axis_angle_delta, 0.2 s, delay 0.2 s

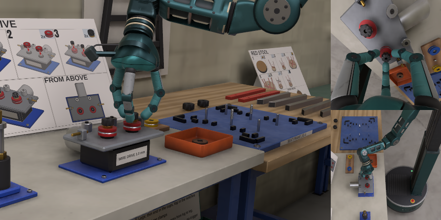R 394 314 107, 1 0 -100, 55 -84 1, 32, tips 0 -25 152, 21 12 152, -21 12 152. Camera -408 1066 356, 67 -71 -21, -72 -70 6

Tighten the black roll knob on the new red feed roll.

position: 0.0 0.1 0.0; rotation: 0.00 0.02 1.00 33.8; gripper: 1.9; thumb: 0.0 0.7 0.0; index: -0.7 -0.4 0.0; middle: 0.7 -0.4 0.0
